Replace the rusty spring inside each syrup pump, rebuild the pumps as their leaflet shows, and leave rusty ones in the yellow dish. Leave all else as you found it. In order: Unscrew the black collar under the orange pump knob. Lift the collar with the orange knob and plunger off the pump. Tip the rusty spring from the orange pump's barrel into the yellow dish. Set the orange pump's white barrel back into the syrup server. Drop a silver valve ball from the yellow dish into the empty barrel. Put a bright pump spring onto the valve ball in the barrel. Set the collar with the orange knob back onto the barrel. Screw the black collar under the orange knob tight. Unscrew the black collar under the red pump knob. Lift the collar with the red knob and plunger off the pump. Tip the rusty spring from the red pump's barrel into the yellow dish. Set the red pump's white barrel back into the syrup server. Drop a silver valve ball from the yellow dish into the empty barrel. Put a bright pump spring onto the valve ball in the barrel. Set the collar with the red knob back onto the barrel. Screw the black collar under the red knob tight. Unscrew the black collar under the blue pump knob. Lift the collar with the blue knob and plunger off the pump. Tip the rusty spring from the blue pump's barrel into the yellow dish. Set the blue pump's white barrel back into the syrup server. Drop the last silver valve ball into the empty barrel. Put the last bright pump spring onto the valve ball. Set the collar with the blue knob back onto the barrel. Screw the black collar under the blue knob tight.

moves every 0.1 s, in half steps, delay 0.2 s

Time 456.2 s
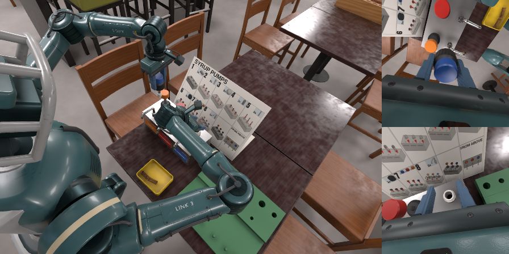C554 R522667374558570541558500418044e535622291 L480638398500600500441499419044e408596414

R500542500
R502542501
R502532501
R500522500
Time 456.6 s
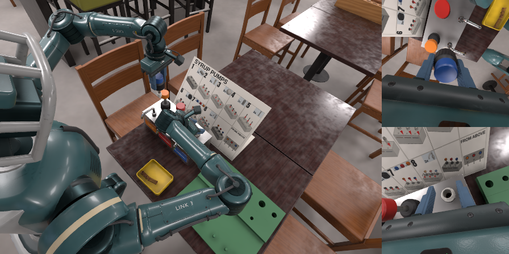C554 R522675374558570541557500418044e534626291 L480638398500600500441499419044e408596414

R501516498500500500471
R501510498
hold
hold
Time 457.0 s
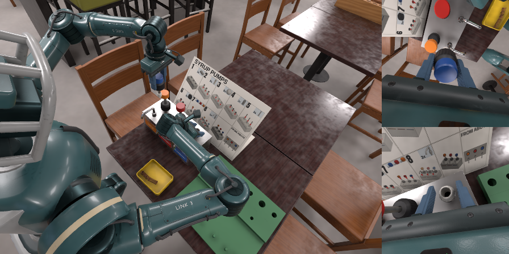C554 R522678374558570541557500418034e534628291 L480638398500600500441499419044e408596414

R500500500
hold
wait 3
R500488500
R498472499
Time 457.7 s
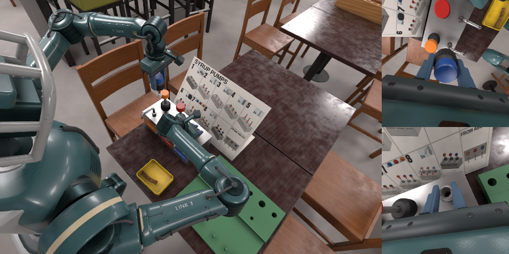C554 R522678374558570541558500418024e534628291 L480638398500600500441499419044e408596414

R500448500
R502430501
R502416501
R500414500
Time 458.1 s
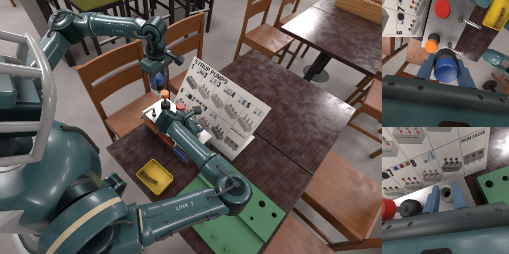C554 R522668374558570541558500418024e535623291 L480638398500600500441499419044e408596414

R498412499
R496410498
R489422495503496504500
R479440489505490507500
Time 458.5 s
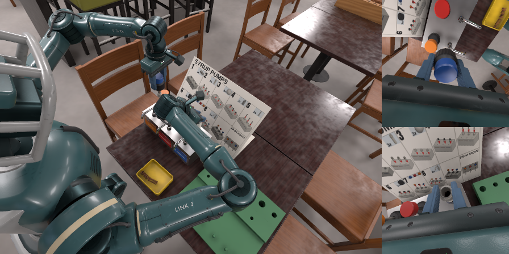C554 R522649374558570541558500418024e535613290 L480638398500600500441499419044e408596414

R463468477506480514500
R445490463507470522500
R426504451508462529500
R410510443508454533500
